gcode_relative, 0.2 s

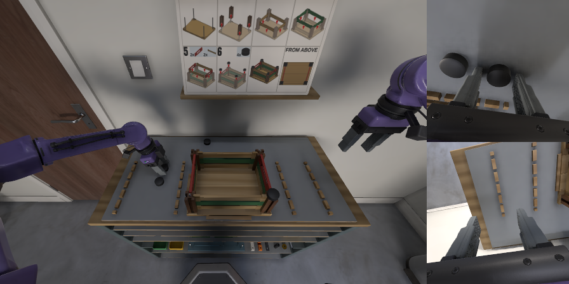R 431 -428 253, 0 0 -100, 2 100 0, 59. L 520 210 28, -1 -26 -97, 100 -2 0, 50. Base. Camera 130 -1 592, 69 -1 -72, -1 -100 0

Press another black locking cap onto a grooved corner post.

G4 P0
